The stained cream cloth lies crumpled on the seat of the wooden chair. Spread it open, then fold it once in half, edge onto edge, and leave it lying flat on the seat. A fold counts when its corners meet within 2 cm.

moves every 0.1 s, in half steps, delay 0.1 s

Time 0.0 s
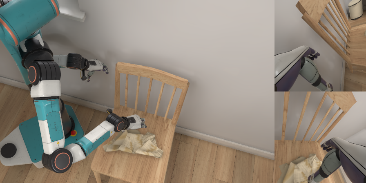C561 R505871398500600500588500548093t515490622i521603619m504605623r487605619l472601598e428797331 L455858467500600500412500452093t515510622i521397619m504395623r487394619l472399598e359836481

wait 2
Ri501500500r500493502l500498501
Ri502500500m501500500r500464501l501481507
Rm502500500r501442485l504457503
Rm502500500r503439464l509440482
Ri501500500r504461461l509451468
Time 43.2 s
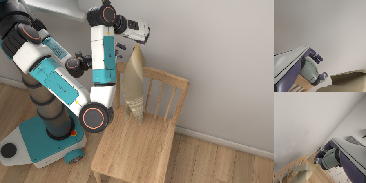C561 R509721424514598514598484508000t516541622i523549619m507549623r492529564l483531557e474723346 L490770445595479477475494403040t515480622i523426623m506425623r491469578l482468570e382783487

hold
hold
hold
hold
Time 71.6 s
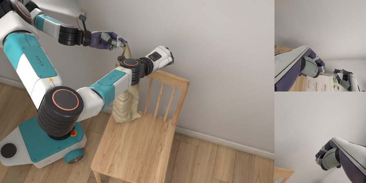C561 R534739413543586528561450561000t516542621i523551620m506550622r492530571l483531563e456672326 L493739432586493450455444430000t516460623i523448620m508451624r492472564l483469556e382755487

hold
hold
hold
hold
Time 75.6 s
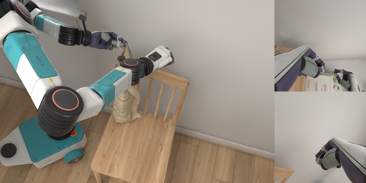C561 R534739413543586528561450561000t516542622i523551620m506550622r492530571l483531563e456672326 L493739432586493450455444430000t516460623i523448620m508451624r492472564l483469556e382755487

hold
hold
hold
hold
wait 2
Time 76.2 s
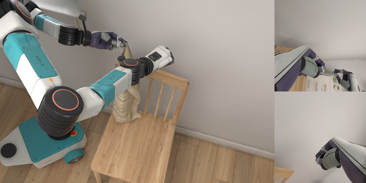C561 R534739413543586528561450561000t516542622i523551620m506550622r492530571l483531563e456672326 L493739432586493450455444430000t516460623i523448620m508451624r492472564l483469556e382755487

R482520491497494493500t500502499i500499500m500501500
R463542483495488489500t500494500i501508502m500509501r500500502l500500502
R452554478496486488500t499484501i501514503m500517501r500501503l500500504
R446558473494484487500t499481500i500516502m500520500r499502504l500500505
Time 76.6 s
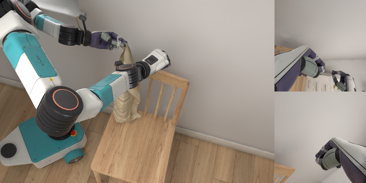C561 R531743411545585528556449565000t516541621i524553621m506552623r492530571l483531563e455671326 L493739432586493450455444430000t516460623i523448620m508451624r492472564l483469556e382755487

R440558472496482488500i499514501m500515499r500501503
R436556469499482487500i500511501m500508500r500501503
R431552466499482490500i500505499m500503500r500500502l500501502
R427548466500482493500
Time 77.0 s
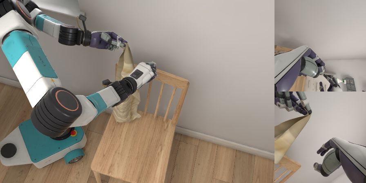C561 R518756405550580532542445572033t515523622i524571624m506572623r492531576l482530568e454671325 L493739432586493450455444430000t516460623i523448620m508451624r492472564l483469556e382755487

R428546464500482493500i500500499
R428544464503482492500l500501502
R430542465503484492500
R434542466502484494500
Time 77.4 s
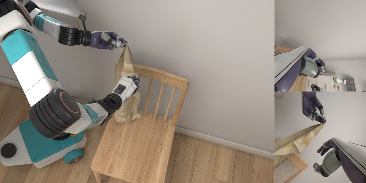C561 R502766397550577540528442577035t514522621i524573623m506573623r491531578l482531569e454673324 L493739432586493450455444430000t516460623i523448620m508451624r492472564l483469556e382755487

R445536471501486496500
R457526478501490498500
R475514488501494498500
R491506496
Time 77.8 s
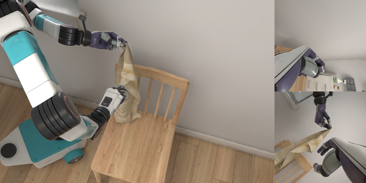C561 R490774390549575546518440578035t514522621i524573623m506573623r491531578l482532570e453677324 L493739432586493450455444430000t516460623i523448620m508451624r492472564l483469556e382755487

hold
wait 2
R500498500
hold
R500498500
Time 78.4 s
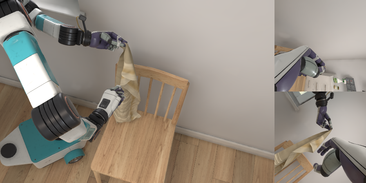C561 R489774390549574546517440578035t514522621i524573623m506573623r491531578l482532570e453677324 L493739432586493450455444430000t516460623i523448620m508451624r492472564l483469556e382755487

hold
R500498500
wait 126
R492504509495502489500i500501500m500499500
R484508516490502479500t501504500i500497500m500496500
R478508522489502473500m500495500
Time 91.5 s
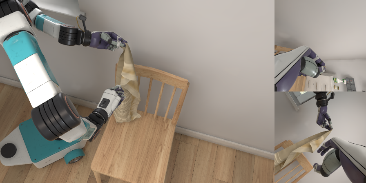C561 R488775391551573545516441579036t514522621i524573623m506573623r491531578l482532570e453678325 L493739432586493450455444430000t516460623i523448620m508451624r492472564l483469556e382755487

R476510522490504472500m500495500
R476510522488504471500t500503500i500497500
R478510522488504471500t500499500i500501500m500499500
R477512523488504471500t500504499i500499500m500498499r500500499l501500500
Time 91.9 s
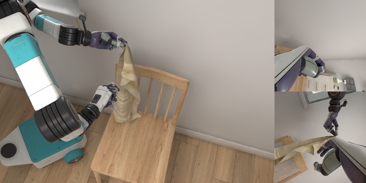C561 R484776395567564537506445584027t515526621i524570623m506567623r491531578l482532570e453683325 L493739432586493450455444430000t516460623i523448620m508451624r492472564l483469556e382755487

R477512523487504469500t500500501m500501500r499500500l500501501
R479512524487504469500t500499500i500501500m501500500r500499500
R480512523487504472500t500505499i499498500m500497500r500499498l500500499
R484510523487504472500t500501500i500500501m500500501r500500499l501500500
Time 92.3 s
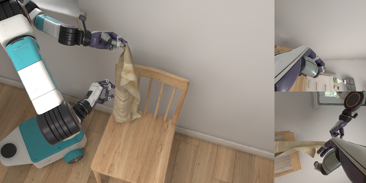C561 R480779400581550530497453588026t515527622i524569623m506567623r491531579l482532570e451693327 L493739432586493450455444430000t516460623i523448620m508451624r492472564l483469556e382755487

R489508527487504469500t500500501i500501500m499500500
R494506527487504469500t500498501i500498500m500502500
R497504527486504471500
R497504527486504471500
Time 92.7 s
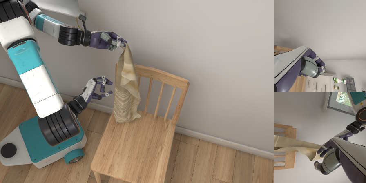C561 R478780405592533523490464593025t515528622i524569623m506566623r491531578l482532570e449702329 L493739432586493450455444430000t516460623i523448620m508451624r492472564l483469556e382755487

R498502528488506471500
R501502527488506471500
R501504527487504472500
R499504526487504472500
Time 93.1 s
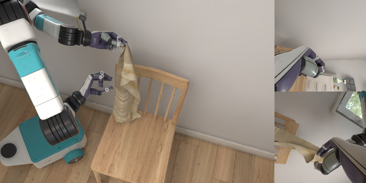C561 R478780411598513517487476596024t515528622i523567623m506567623r491532578l482532570e447711332 L493739432586493450455444430000t516460623i523448620m508451624r492472564l483469556e382755487

R499504526489504473500
R500504522490504479500
R500502514492504483500
R500500507
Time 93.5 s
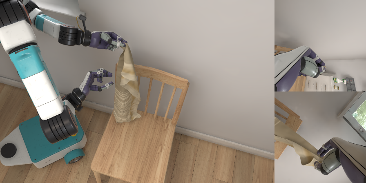C561 R478781416599496513486487598024t515528622i523567623m506567623r491532578l482532570e445719337 L493739432586493450455444430000t516460623i523448620m508451624r492472564l483469556e382755487

hold
R500498500498500499500
hold
hold
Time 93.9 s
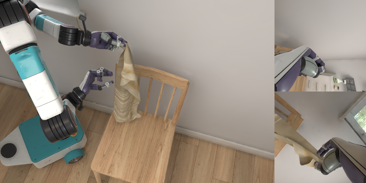C561 R478780417599491512487489599024t515528622i523567623m506567623r491532578l482532570e445721337 L493739432586493450455444430000t516460623i523448620m508451624r492472564l483469556e382755487

hold
hold
hold
R498502499
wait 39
R512494508498506496500
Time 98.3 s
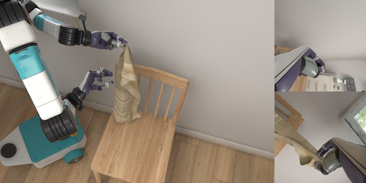C561 R478781417599491512487490599024t515528622i523567623m506567623r491532578l482532570e445721337 L493739432586493450455444430000t516460623i523448620m508451624r492472564l483469556e382755487

R523490516495512489500
R529490517493514486500
R530490516493514486500
R528492509493512488500e507510514
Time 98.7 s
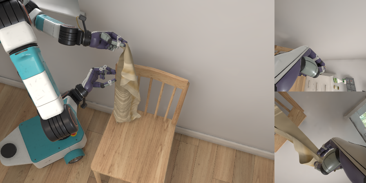C561 R482779419599485506493494600024t515528622i523567623m506567623r491532578l482532570e444723340 L493739432586493450455444430000t516460623i523448620m508451624r492472564l483469556e382755487

R525492502496510492500
R524494497496506495500
R523496494496506495500
R522496493496506495500
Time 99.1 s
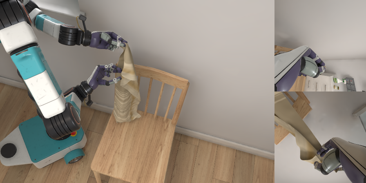C561 R488777420598478499501498600024t515528622i523567623m506567623r491532578l482532570e446725342 L493739432586493450455444430000t516460623i523448620m508451624r492472564l483469556e382755487

R521496494498504496500
R518498495499504497500
R513498494499502497500
R507498497
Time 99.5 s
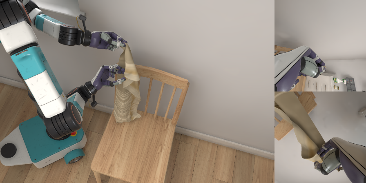C561 R493776418597475496504499600024t515528622i523567623m506567623r491532578l482532570e446725342 L493739432586493450455444430000t516460623i523448620m508451624r492472564l483469556e382755487

hold
hold
hold
hold
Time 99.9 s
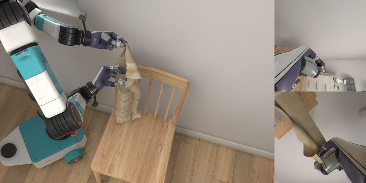C561 R494776418597474496504500600024t515528622i523567623m506567623r491532578l482532570e447724342 L493739432586493450455444430000t516460623i523448620m508451624r492472564l483469556e382755487

hold
hold
hold
hold
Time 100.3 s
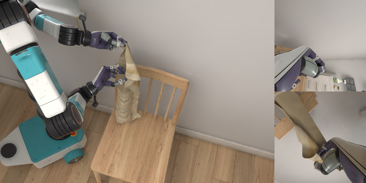C561 R494776418597474496504500600024t515528622i523567623m506567623r491532578l482532570e447724342 L493739432586493450455444430000t516460623i523448620m508451624r492472564l483469556e382755487

hold
hold
hold
hold
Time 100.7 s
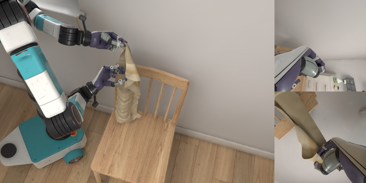C561 R494776418597474496504500600024t515528622i523567623m506567623r491532578l482532570e447724342 L493739432586493450455444430000t516460623i523448620m508451624r492472564l483469556e382755487

hold
hold
hold
hold
hold
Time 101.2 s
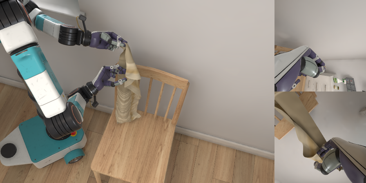C561 R494776418597474496504500600024t515528622i523567623m506567623r491532578l482532570e447724342 L493739432586493450455444430000t516460623i523448620m508451624r492472564l483469556e382755487

hold
hold
hold
hold
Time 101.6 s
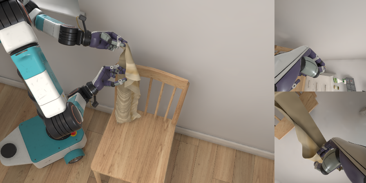C561 R494776418597474496504500600024t515528622i523567623m506567623r491532578l482532570e447724342 L493739432586493450455444430000t516460623i523448620m508451624r492472564l483469556e382755487

hold
hold
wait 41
R501498496500506500500
R504498491500510500500
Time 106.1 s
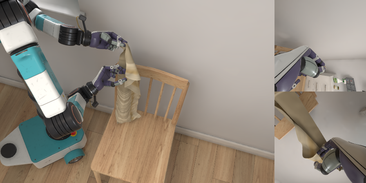C561 R494776418597474496504500600024t515528622i523567623m506567623r491532578l482532570e447724342 L493739432586493450455444430000t516460623i523448620m508451624r492472564l483469556e382755487

R505500489500510500500
R505500489500510500500
R504500491500508500500
R502500494500506500500
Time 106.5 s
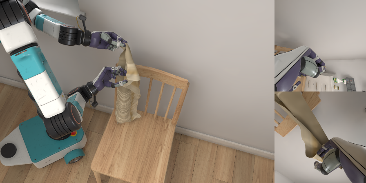C561 R495776415596474488512500599024t515528622i523567623m506567623r491532578l482532570e446725342 L493739432586493450455444430000t516460623i523448620m508451624r492472564l483469556e382755487

hold
R501498498
hold
hold
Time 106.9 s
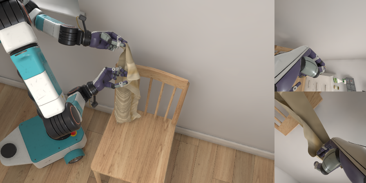C561 R495776414596474486515500599024t515528622i523567623m506567623r491532578l482532570e445726342 L493739432586493450455444430000t516460623i523448620m508451624r492472564l483469556e382755487

hold
hold
hold
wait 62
R504500501
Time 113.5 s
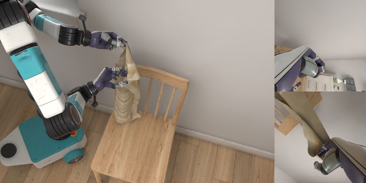C561 R495776414596474486514500599024t515528622i523567623m506567623r491532578l482532570e445725342 L493739432586493450455444430000t516460623i523448620m508451624r492472564l483469556e382755487

R509498501
R512498501
R513498499
R512498501
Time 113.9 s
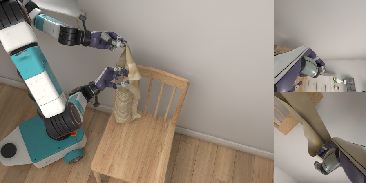C561 R497776414596474486515500599024t515528622i523567623m506567623r491532578l482532570e446725343 L493739432586493450455444430000t516460623i523448620m508451624r492472564l483469556e382755487

R509498501
R504500501
hold
hold
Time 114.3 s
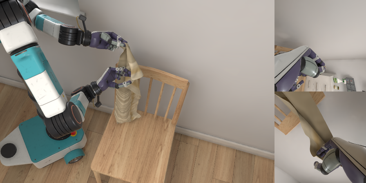C561 R499776414596474486515500599024t515528622i523567623m506567623r491532578l482532570e447725343 L493739432586493450455444430000t516460623i523448620m508451624r492472564l483469556e382755487

hold
hold
hold
hold
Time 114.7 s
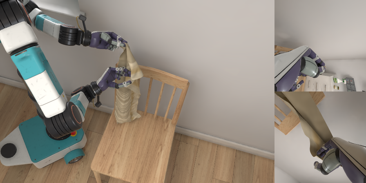C561 R499776415596474486514500599024t515528622i523567623m506567623r491532578l482532570e447725343 L493739432586493450455444430000t516460623i523448620m508451624r492472564l483469556e382755487

hold
hold
hold
hold
hold
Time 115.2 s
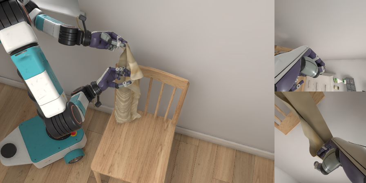C561 R499776415596474486514500599024t515528622i523567623m506567623r491532578l482532570e447725343 L493739432586493450455444430000t516460623i523448620m508451624r492472564l483469556e382755487

hold
Rt500503500i500496500m500498500
Rt500505500i500494499m500496500
Ri500494499m500496500
Rt500505500i500495499m500495500
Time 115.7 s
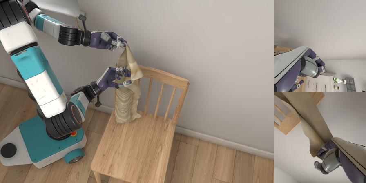C561 R499776415596474486514500599019t515530622i523564623m506565623r491532578l482532570e447725343 L493739432586493450455444430000t516460623i523448620m508451624r492472564l483469556e382755487

Rt500504500i500498500m500495500
Rt500504500m500495500
Rt500504500m500495500
Rt500504500i500497499m500495500
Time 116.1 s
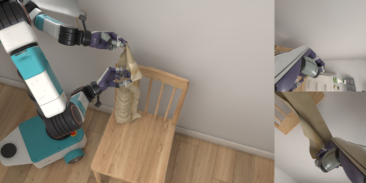C561 R499776415596474486514500599009t515536622i523559622m506559623r491532578l482532570e447725343 L493739432586493450455444430000t516460623i523448620m508451624r492472564l483469556e382755487

Rt500504500i500496499m500495500
Rt500504500m500495500
Rt499504500i500502501m500495500
Rt499504500m500495500
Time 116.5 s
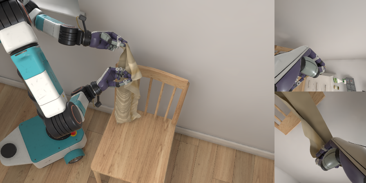C561 R499776415596474486514500599000t516540622i523556621m506553623r491532578l482532570e447725343 L493739432586493450455444430000t516460623i523448620m508451624r492472564l483469556e382755487

Rt500505500i500499500m500495500
Rt500506499i500496499
Rt500506499
Ri500496499
